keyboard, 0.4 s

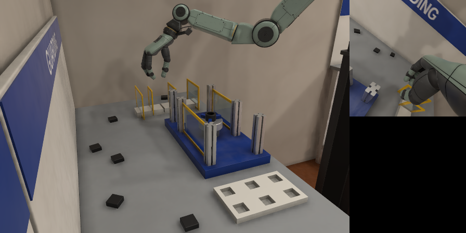R -82 308 1139, 0 100 -1, -94 0 -35, 26, tips 19 34 149, 27 79 150, 5 79 150, -16 79 146. Base. Camera 532, -1 41 91, 100 4 0

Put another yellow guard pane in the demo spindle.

> a33 f11 w64 i1 e1
